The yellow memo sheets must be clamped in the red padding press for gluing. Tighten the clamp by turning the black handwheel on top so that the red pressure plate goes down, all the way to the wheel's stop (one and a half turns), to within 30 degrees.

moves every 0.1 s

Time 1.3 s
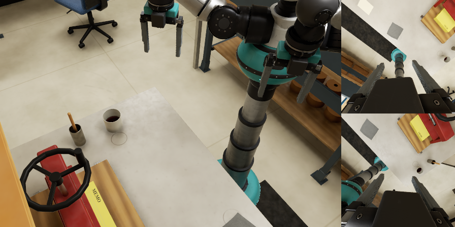C550 R496635421500600500403500523080e485599483 L568632373500600500402500522080e632590382

hold
R496504496498502501500
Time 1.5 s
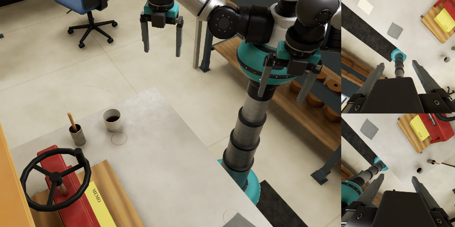C550 R496635420500600500403500524080e485599483 L568632373500600500402500522080e632590383

R489509489495504504500
R480516480491507507500
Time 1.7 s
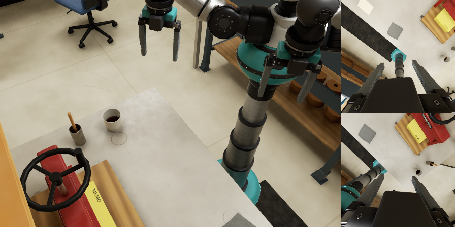C550 R493637417496600495404497527080e484601483 L568632373500600500402500522080e632590383

R473522473487510509500
R467525467484511510500
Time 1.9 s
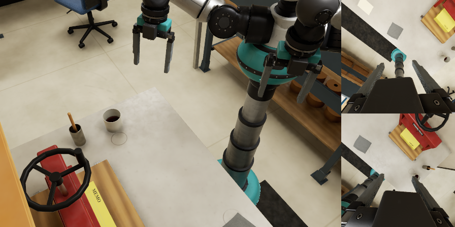C550 R486643411488598486407494536080e482605483 L568632373500600500402500522080e632590382

R463526463483511512500e490522499
R462526460482511513500e492519499
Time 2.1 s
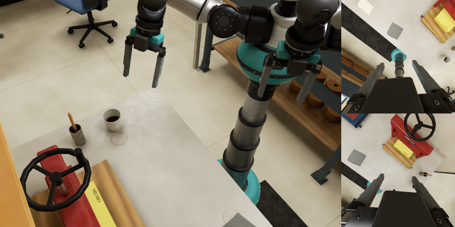C550 R478649403478594475411491544080e480610482 L568632373500600500402500522080e632590383

R462525459480510512500e493519499
R462524459480509512500
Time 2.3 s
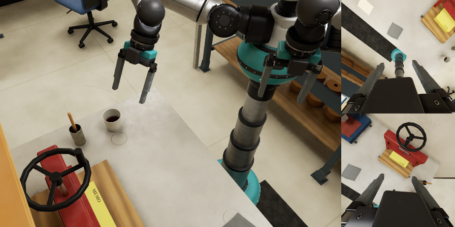C550 R470654394468587463415491552080e478614482 L568632373500600500402500522080e632590382

R462524458479508512500
R463525458479508511500
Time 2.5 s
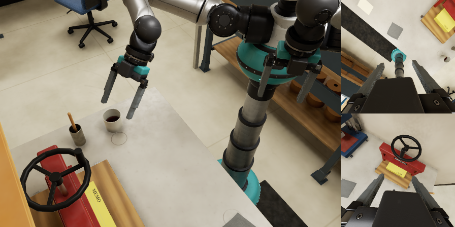C550 R461660384458578453419492559080e477617480 L568632373500600500402500522080e632590382

R463525459479509511500
R467523465481510510500
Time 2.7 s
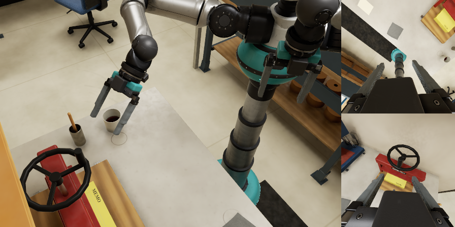C550 R454665376449567446424495565080e475623477 L568632373500600500402500522080e632590382

R472520472483510509500
R479516481487508507500
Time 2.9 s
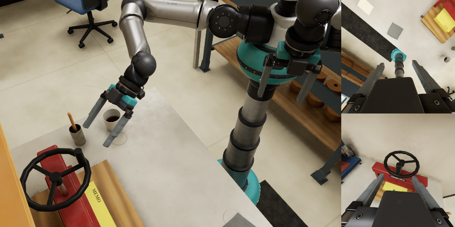C550 R448669370441557442429498570080e473630473 L568632373500600500402500522080e632590382

R486512488491506505500
R492507493494504503500
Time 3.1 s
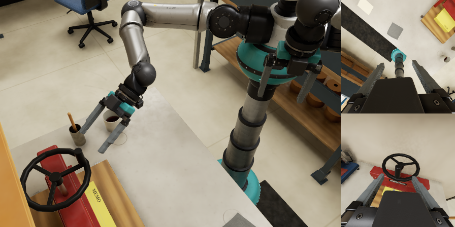C550 R446671368438552441432500573080e472635470 L568632373500600500402500522080e632590382

hold
hold
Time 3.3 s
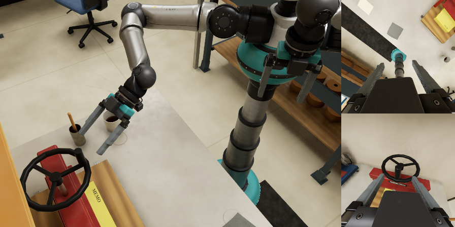C550 R445672368437551441432501574080e472636470 L568632373500600500402500522080e632590382

hold
R493506494500500501497
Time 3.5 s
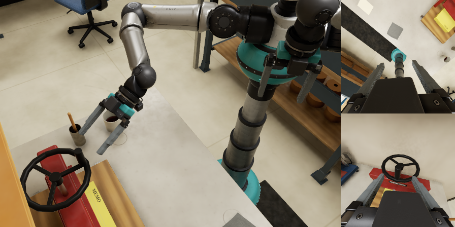C550 R445672368437550441432501574080e472636470 L568632373500600500402500522080e632590382

R486512487
R484514484500500500497
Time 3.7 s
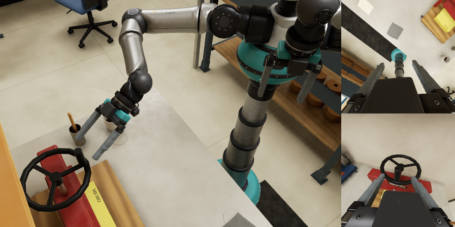C550 R442675364436550441432501574076e472640468 L568632373500600500402500522080e632590382

R485512486500500500497
R490508490500500500500
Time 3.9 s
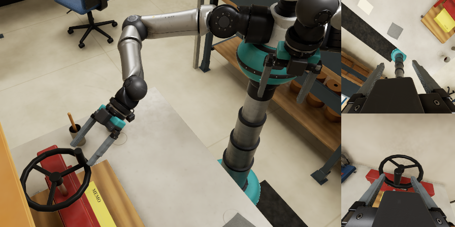C550 R438678361437550441432500574074e473645465 L568632373500600500402500522080e632590382

R494505494500500500497
R497502497
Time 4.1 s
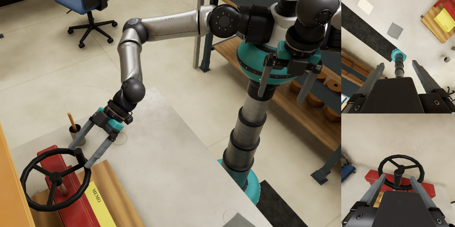C550 R437678360437550441432500574071e473647463 L568632373500600500402500522080e632590382

R499501499500500500497
hold
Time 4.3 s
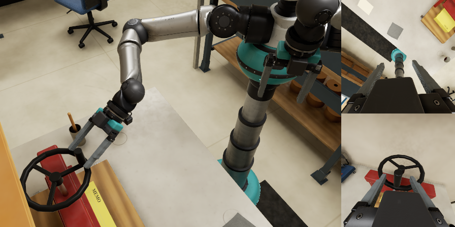C550 R437678360437550441432500574068e473647463 L568632373500600500402500522080e632590382

R500500500500500500497
hold
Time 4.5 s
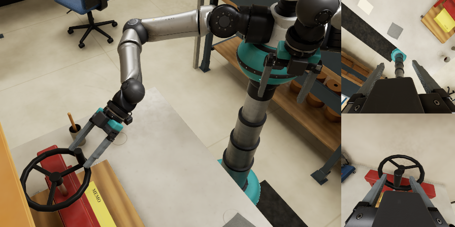C550 R437678360437550441432500574065e473647463 L568632373500600500402500522080e632590382

R500500500500500500497
hold
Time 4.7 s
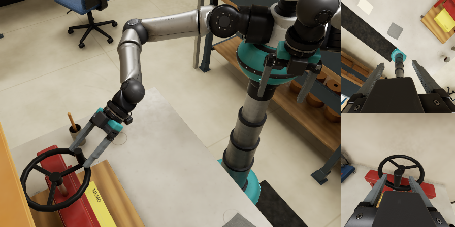C550 R437678360437550441432500574062e473647463 L568632373500600500402500522080e632590382

R500500500500500500497
hold
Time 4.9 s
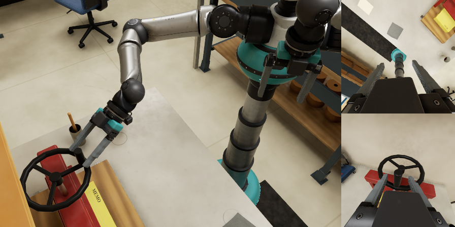C550 R437678360437550441432500574059e473647463 L568632373500600500402500522080e632590382

R500500500500500500497
hold
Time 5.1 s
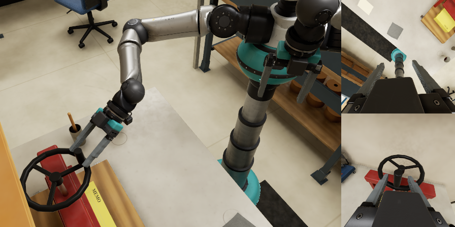C550 R437678360437550441432500574056e473647463 L568632373500600500402500522080e632590382

R500500500500500500497
hold
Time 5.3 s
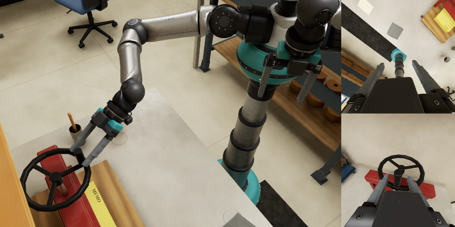C550 R437678360437550441432500574053e473647463 L568632373500600500402500522080e632590382

R500500500500500500497
hold
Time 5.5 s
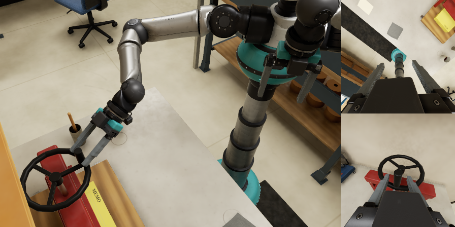C550 R437678360437550441432500574050e473647463 L568632373500600500402500522080e632590382

R500500500500500500497
hold
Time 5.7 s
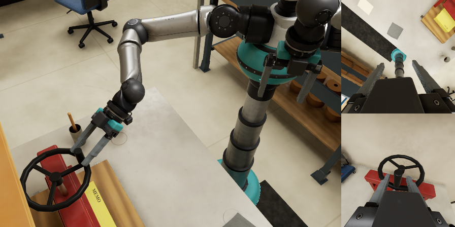C550 R437678360437550441432500574047e473647463 L568632373500600500402500522080e632590382

R500500500500500500497
hold
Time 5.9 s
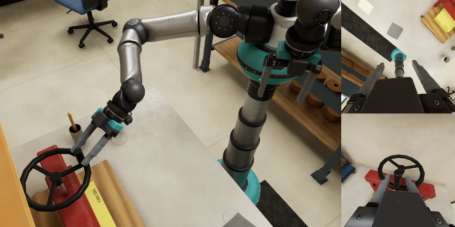C550 R437678360437550441432500574044e473647463 L568632373500600500402500522080e632590382

R500500500500500500497
hold
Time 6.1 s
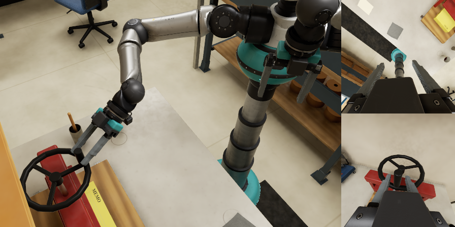C550 R437678360437550441432500574041e473647463 L568632373500600500402500522080e632590382

R500500500500500500497
hold
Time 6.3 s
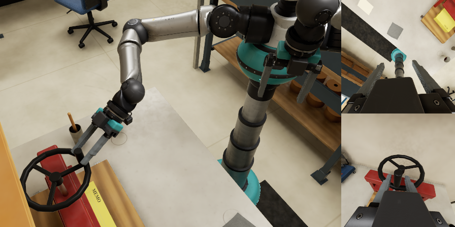C550 R437678360437550441432500574038e473647463 L568632373500600500402500522080e632590382

R500500500500500500497
hold
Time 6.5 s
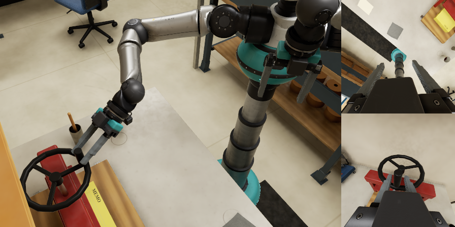C550 R437678360437550441432500574035e473647463 L568632373500600500402500522080e632590382

R500500500500500500497
hold
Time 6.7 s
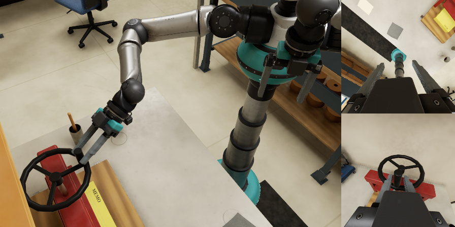C550 R437678360437550441432500574032e473647463 L568632373500600500402500522080e632590382

R500500500500500500497
hold
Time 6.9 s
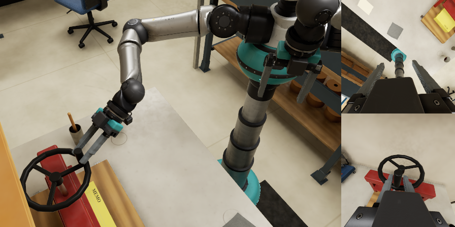C550 R437678360437550441432500574029e473647463 L568632373500600500402500522080e632590382

R500500500500500500497
hold
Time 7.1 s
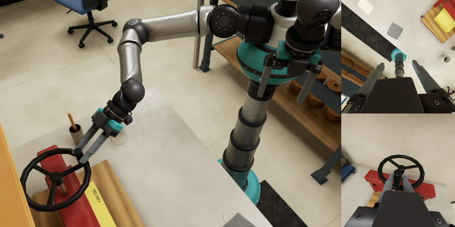C550 R437678360437550441432500574026e473647463 L568632373500600500402500522080e632590382

R500500500500500500497
hold
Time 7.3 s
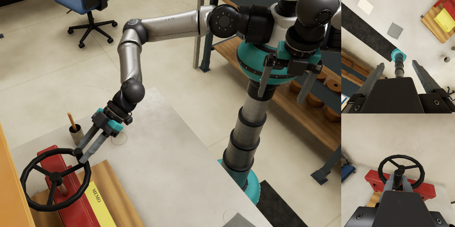C550 R437678360437550441432500574023e473647463 L568632373500600500402500522080e632590382

R500500500500500500497
hold
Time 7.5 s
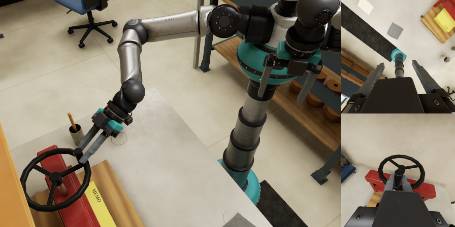C550 R438678360437550441432501573021e473647463 L568632373500600500402500522080e632590382

R499500501500500500497
hold
R500500500
R503500496500500500500
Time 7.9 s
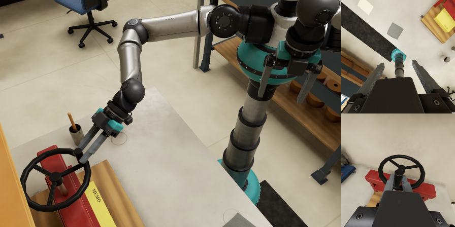C550 R438678360437550441432501573021e473647463 L568632373500600500402500522080e632590382

R506500489500499500500
R509500479500496500500
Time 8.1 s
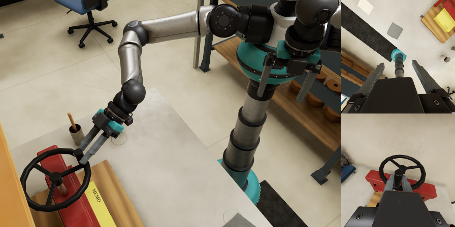C550 R438678358437550441432500573021e473649461 L567632373500600500402500522080e632590382

R509500472500495500500
R505500465500495500500
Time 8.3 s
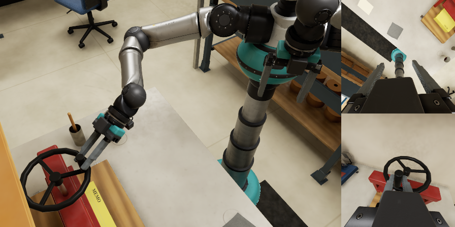C550 R440678353439551439430500571022e474653457 L568632373500600500402500522080e632590382

R498500460500495500500
R489499459500496500500
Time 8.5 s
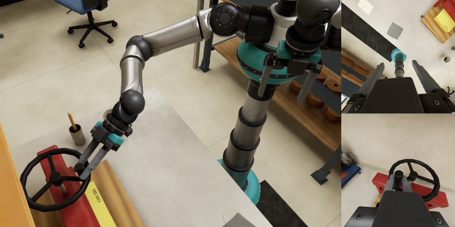C550 R440678345441551438428500569022e476657450 L568632373500600500402500522080e632590382

R480499461499497500500
R472499466
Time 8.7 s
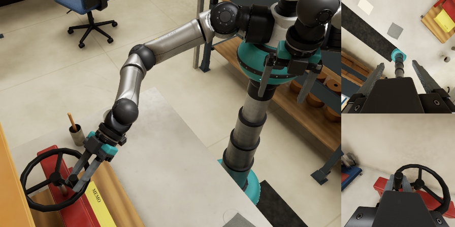C550 R436678336442551436426501567022e479658441 L568632373500600500402500522080e632590382

R467500473499500501500
R462500482499502501500
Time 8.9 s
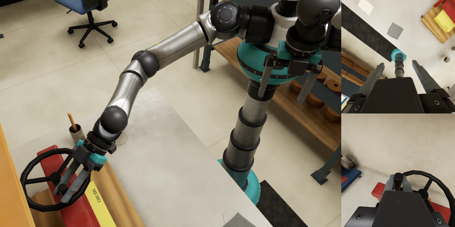C550 R430678330443551435425501566021e481658433 L568632373500600500402500522080e632590382

R459500490500504500500
R457500499500505500500e508482475
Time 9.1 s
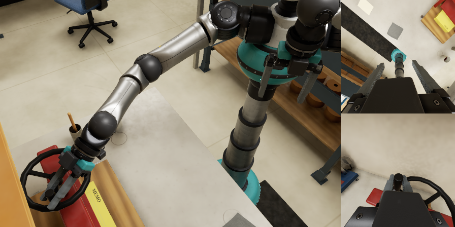C550 R422678326442551437427501568022e484655426 L568632373500600500402500522080e632590382

R457500508500505500500e506477481
R459500518500506501500e503480488
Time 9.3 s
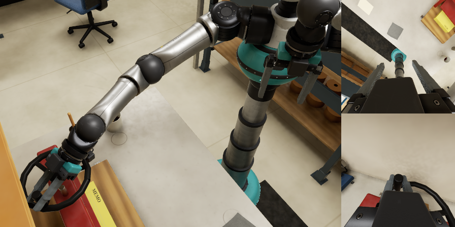C550 R414678326440551439429500570022e485650421 L568633372500600500402500522080e632590383

R461500526499507501500
R466500532500507500500
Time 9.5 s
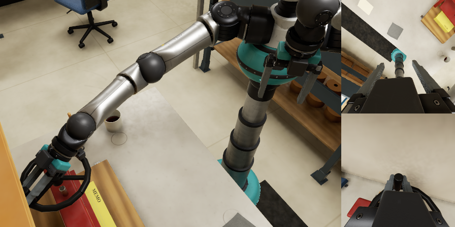C550 R406678330437550441432500573021e486647419 L568632372500600500402500522080e632590382

R471500536500507499500
R478501538500507500500
